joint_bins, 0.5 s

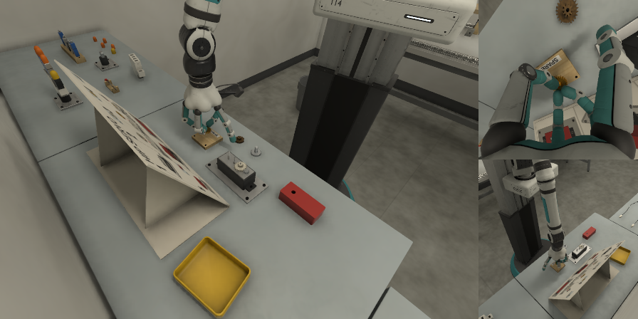R joints 32 54 109 0 17 -21, 455 -250 867, 0 0 -100, 98 -19 0, 9, tips 0 -12 132, 89 -29 145, 8 10 132, -7 10 132, -90 -29 145. Torso joints 853. Base. Camera 862 157 1334, -57 -39 -73, -59 81 3

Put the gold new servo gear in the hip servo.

124 107 138 124 139 136 0 128 129 127 128 128 128 127 127 127 128 128 128 128 128 128 128 128 128 128
